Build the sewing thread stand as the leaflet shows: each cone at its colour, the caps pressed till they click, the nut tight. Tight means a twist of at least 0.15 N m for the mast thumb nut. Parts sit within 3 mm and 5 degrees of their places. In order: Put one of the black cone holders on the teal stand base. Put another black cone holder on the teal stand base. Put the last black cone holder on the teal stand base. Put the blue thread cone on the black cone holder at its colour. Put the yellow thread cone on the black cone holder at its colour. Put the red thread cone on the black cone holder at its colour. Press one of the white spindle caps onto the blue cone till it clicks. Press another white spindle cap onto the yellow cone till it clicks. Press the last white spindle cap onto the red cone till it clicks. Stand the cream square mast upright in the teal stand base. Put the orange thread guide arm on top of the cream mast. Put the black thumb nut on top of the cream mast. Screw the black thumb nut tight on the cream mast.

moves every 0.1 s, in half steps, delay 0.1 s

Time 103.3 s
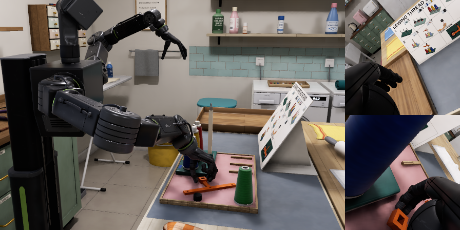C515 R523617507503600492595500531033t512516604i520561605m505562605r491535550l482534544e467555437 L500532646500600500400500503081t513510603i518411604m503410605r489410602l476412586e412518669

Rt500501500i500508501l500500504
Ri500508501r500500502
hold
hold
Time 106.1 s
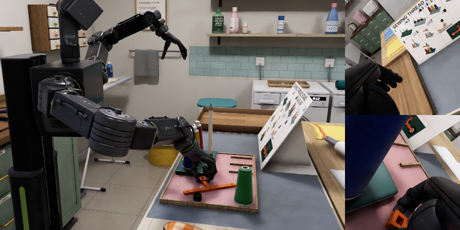C515 R524616507500600500595500530016t513523604i520552606m505553605r491534552l482533547e464556435 L500532646500600500400500503081t513510603i518411604m503410605r489410602l476412586e412518669

R513460499492528498500e523476517
R515476499490532498500r500500498l500500498e528484522
R515494497490530498500
R509516498492524498500
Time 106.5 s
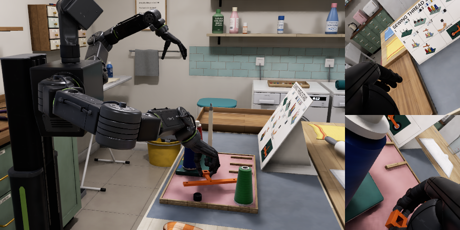C515 R526611507501600496599500515016t513523604i520552606m506553605r492534550l482533545e467553438 L500532646500600500400500503081t513510603i518411604m503410605r489410602l476412586e411518669

R505528497494516499500r500501498l500501499
R500532498
R497528497t502517494i498491497m499492496
R496518499t501506499i499497499m500497499r500499501l500499500
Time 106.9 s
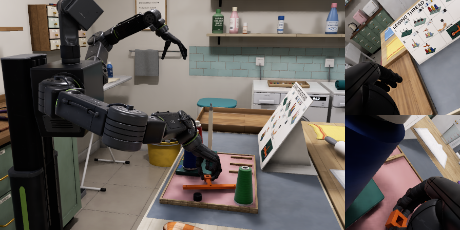C515 R527616506501600492600500506016t513523604i520552606m506553605r492534548l482534544e470555441 L500532646500600500400500503081t513510603i518411604m503410605r489410602l476412586e411518669

Rt500499500i500501500m500501500
Rt500499500i500501500
Rt500499500i500502500m500502500
Rt500499500i500503500m500503500
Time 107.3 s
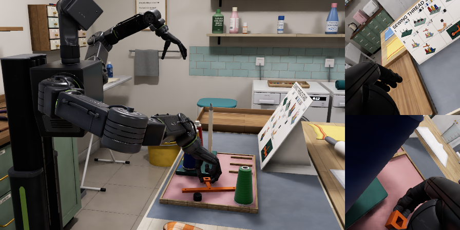C515 R527617506501600492600500506020t513521605i520553605m506554606r492533549l482533544e471556441 L500532646500600500400500503081t513510603i518411604m503410605r489410602l476412586e411518669

Rt500496500i501509500m500506500r500500501l501500501
R498502498t500493500i501512500m500508500r500500502l500500503
Rt500492500i500512500r500501504l500500502
Ri500509500r500500504l500500504
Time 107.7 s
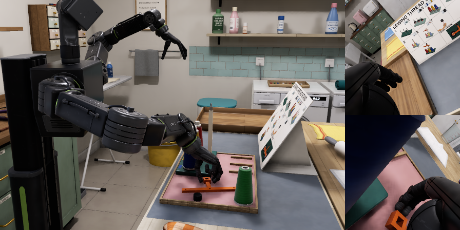C515 R527617506501600492600500506031t512517605i520560605m506561606r492533550l482533546e471556441 L500532646500600500400500503081t513510603i518411604m503410605r489410602l476412586e412518669

Rt500495500i500507500r500500502
Rr500500502l501500503
Rt501500500i500501501r500500502
Rt501505499i500499500m499497499
Rt501514498i499494500m499494498r500501499l500500499
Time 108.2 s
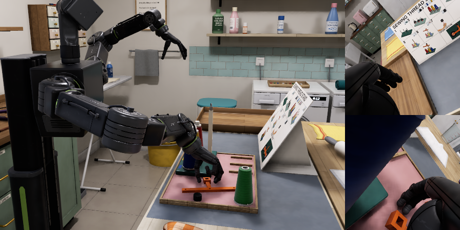C515 R527617506501600492600500506039t512513604i520567605m506563606r492534555l482533550e471556441 L500532646500600500400500503081t513510603i518411604m503410605r489410602l476412586e412518669

Rt501521496i499490499m499491497r500500497l500500498
R498498500t501519496i499489499m500492498
R496486499t499491502i500498500m501505502r500500502l500500501
R496468499t499486503m501506502r500500502
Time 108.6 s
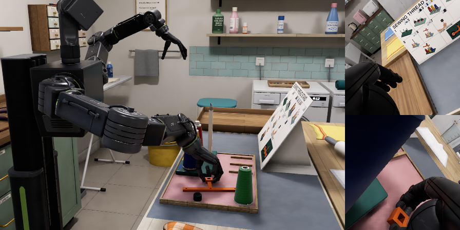C515 R527617506501600492600499506018t514528602i519560605m505558604r492534553l482533548e471556441 L500532646500600500400500503081t513510603i518411604m503410605r489410602l476412586e411518669

R498438498t499485502i501503501m500507501
R498412498t500494500m500502500r500500501e497454493
R498392500t500500499e499424496 Le502496500
R498382500e498398500
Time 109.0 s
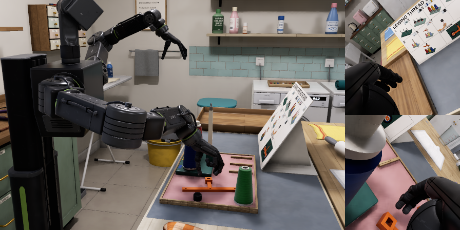C515 R527608506501600492600500506037t513514605i520563606m505564606r492534555l482533550e470552440 L500532646500600500400500503081t513510603i518411604m503410605r489410602l476412586e411518669

R498378500t500502500m500499500e493384505
R500374500e486378509
R498374500e481384514
R498374498e474392515
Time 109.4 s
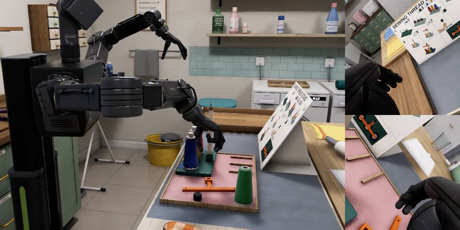C515 R527588506501600492600499506034t513516604i520563606m506563605r492534555l482533550e469534441 L500532646500600500400500503081t513510603i518411604m503410605r489410602l476412586e411518669

R498374498e470402516
R500376498e470414518
R498388500e471426518
R498404500e473438519
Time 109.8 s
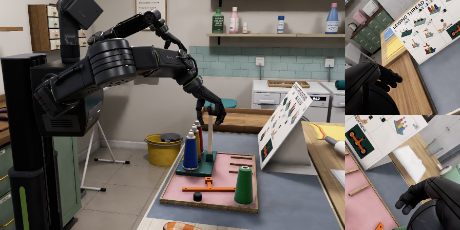C515 R527566506501600492600500506034t513516604i520563606m505563605r492534555l482533550e464516443 L500532646500600500400500503081t513510603i518411604m503410605r489410602l476412586e411518669

R498430500e478452516
R498454500e485466513
Re490480506
hold
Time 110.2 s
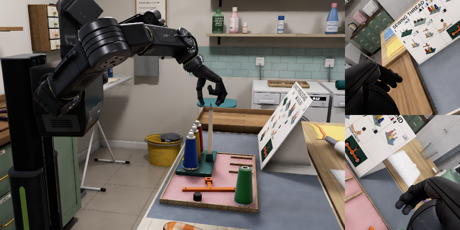C515 R527553507501600492600500506034t513516604i520563606m505563605r492534555l482533550e460507446 L500532646500600500400500503081t513510603i518411604m503410605r489410602l476412586e412518669

hold
hold
B500501496
B501503483
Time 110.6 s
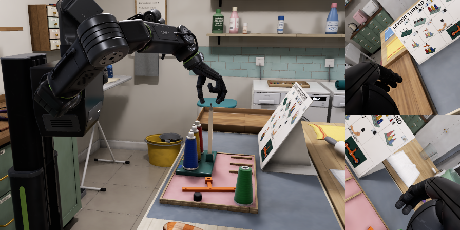C515 R527552507501600492600500506034t513516604i520563606m505563605r492534555l482533550e459506446 L500532646500600500400500503081t513510603i518411604m503410605r489410602l476412586e411518669

B503505465
R498498498 B505507450
B506508440
B506509436
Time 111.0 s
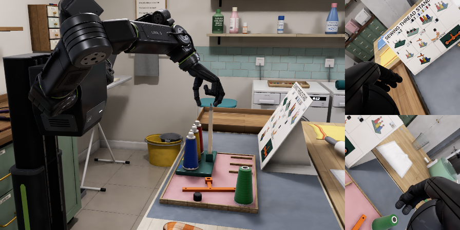C515 R523552494500600492600500494034t513516605i520563606m505563605r492534555l482533550e451506443 L512532636500600500401500515081t513510603i518411604m503410605r489410602l476412586e424518670

B505509439
B504508447
B503506460
B502503477
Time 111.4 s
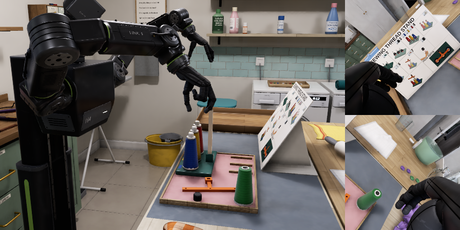C515 R515552477498600492597500477034t513516605i520563606m505563605r492534555l482533550e434506439 L529532619500600500405500532081t513510603i518411604m503410605r489410602l476412586e448518667

hold
hold
hold
hold
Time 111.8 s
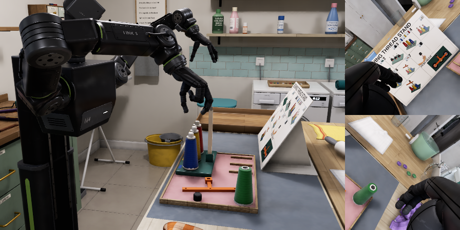C515 R513552475498600492597500475034t513516604i520563606m505563605r492534555l482533550e430506438 L531532616500600500406500534081t513510603i518411604m503410605r489410602l476412586e454518665

R498500500
hold
hold
hold
hold
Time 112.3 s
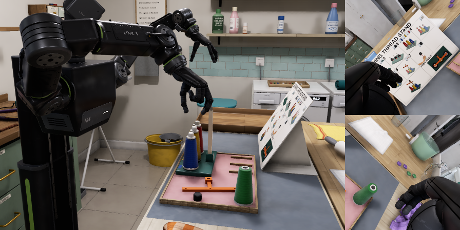C515 R513552475498600492597500475034t513516605i520563606m505563605r492534555l482533550e430506438 L531532616500600500406500534081t513510603i518411604m503410605r489410602l476412586e454518665

Lr500501500
Li501500500m501500500r500517501l501507503
Li502500500r501544490l503531505
Lm502500500r502552464l506551488
Lr502535457l505544464
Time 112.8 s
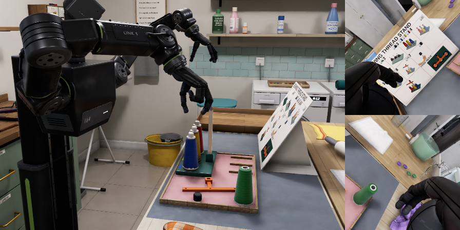C515 R513552475498600492597500475034t513516604i520563606m505563605r492534555l482533550e430506438 L531532616500600500406500534081t513510603i519411604m504410605r490444598l478434591e454518665

Ll504521461
Ll500502478
Ll500499493
R496494499 Lr500499496l500500498
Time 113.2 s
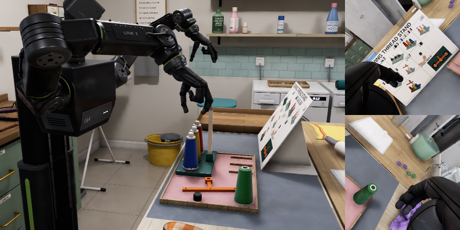C515 R513552475498600492597500475034t513516604i520563606m505563605r492534555l482533550e430506438 L531532616500600500406500534081t513511603i520411604m506410605r492467559l482467552e454518665

R493474494
R486452487e478480506
R463440465e448478495 Lr500500499
R437440439e423492477
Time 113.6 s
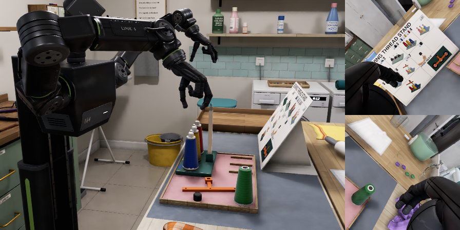C515 R512547473498600492597500475034t513516604i520563606m505563605r492534555l482533550e429504438 L531532616500600500406500534081t513511603i520411604m506410605r492466556l482467550e454518665

R416452416e405520457
R404470404e398542449
R401482399e396558451
R401486399e401568456
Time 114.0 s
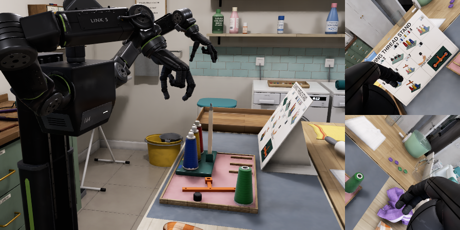C515 R499539459499600493597499475034t513516605i520563606m505563605r492534555l482533550e413506432 L530532616500600500406500534081t513511603i520411604m506410605r492466556l482467550e454518665

R406486404e409568466
R414488414e417556478
R432492434e435538490
R454494455e455518498
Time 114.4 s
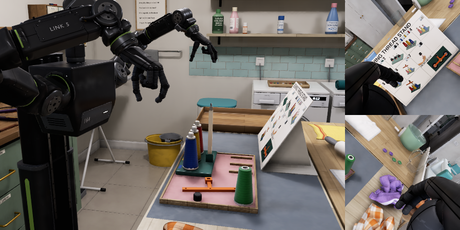C515 R483537443499600493597499475034t513516604i520563606m505563605r492534555l482533550e396518426 L530532616500600500406500534081t513511603i520411604m506410605r492466556l482467550e454518665

R474498476
hold
hold
hold
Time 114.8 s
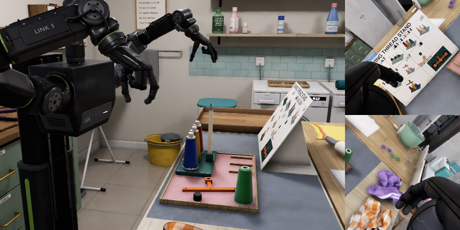C515 R479537439499600493597500475034t513516604i520563606m505563605r492534555l482533550e391520425 L530532616500600500406500534081t513511603i520411604m506410605r492466556l482467550e454518665

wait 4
R498498502
hold
R498498502
hold
hold
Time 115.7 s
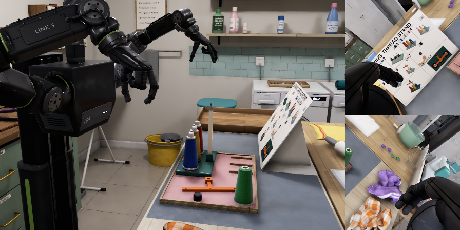C515 R479537439498600492597500475034t513516604i520563606m505563605r492534555l482533550e391520425 L530532616500600500406500534081t513511603i520411604m506410605r492466556l482467550e454518665

hold
L500504502496498501500
L503512503487496503500
L509524504476492507500
L516538499464490513500e523562515
L523548489455490517500e536580514
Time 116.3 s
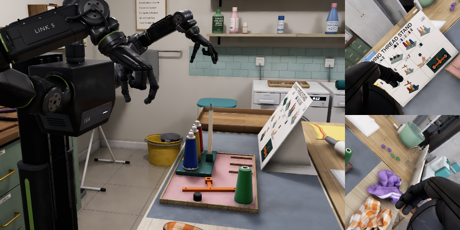C515 R479537439498600493597500475034t513516604i520563606m505563605r492534555l482533550e391520425 L531534616498600493405500532081t513511603i520411604m506410605r492466556l482467550e454521666

L530556468448492522500e549594509
L535562440445496527500e570600497
L537562406444500533500e591600479
Re500500500 L537554367447506538500e610592456
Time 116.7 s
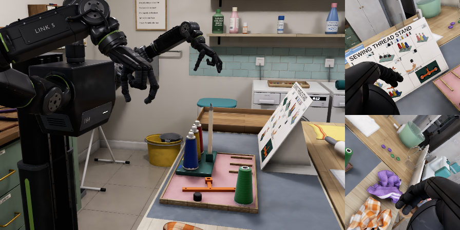C515 R479537439498600493597500475034t513516604i520563606m505563605r492534555l482533550e391520426 L536543611487593464404497527081t513511603i520411604m506410605r492466556l482467550e462536668

L529542326454514541500e627578433
L515522288464522541500e641548406
L494504261479526540500e644512382
L467490245494528536500e638476362
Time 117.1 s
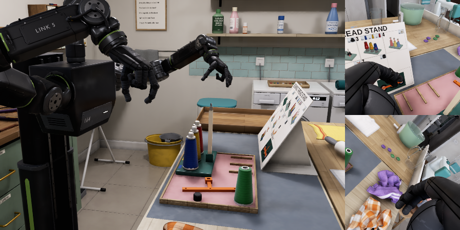C515 R479536440498600492597500475034t513516604i520563606m505563605r492534555l482533550e391520425 L541550583463573442408483536081t513511603i520411604m506410605r492466556l482467550e483550658

Re500500500 L441480242511528527500e621436346
L418480253527524516500e597400337
L407486279540516505500e567370330
L406496312551506493500e533350331
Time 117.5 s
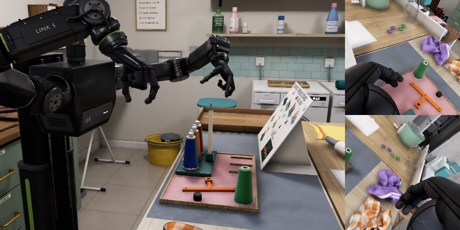C515 R479537439498600492597500475034t513516604i520563606m505563605r492534555l482533550e390520425 L533548539441565452421465550081t513511603i520411604m506410605r492466556l482467550e505542632

L418504349556494479500e498342338
L441510387556484467500e465340349
L466510423554474459500e437348366
L492502453547468451500e418362380
